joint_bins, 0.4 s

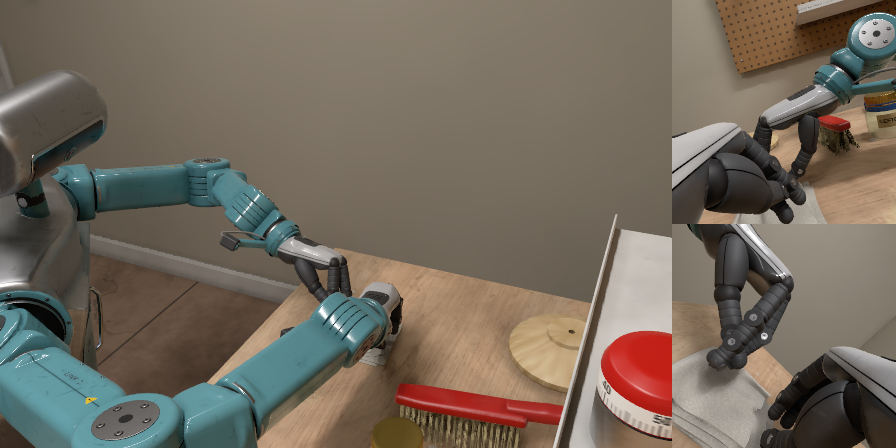R joints 134 66 -119 106 -59 25 154, 608 -223 31, 26 29 -92, 62 68 39, 10, tips 15 34 124, 21 58 125, 4 61 125. L joints 99 11 -78 101 45 -47 73, 542 -176 50, 1 -60 -80, -79 49 -37, 0, tips 14 -60 119, 23 -47 125, 5 -41 123. Torso joints 132. Camera 330 -939 642, 25 84 -48, 95 -31 -5

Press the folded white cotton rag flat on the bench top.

126 131 128 131 128 125 126 29 128 125 129 128 131 129 128 128 129 143 134 122 103 176 141 87 0 127 138 130 128 119 131 127 123 130 129
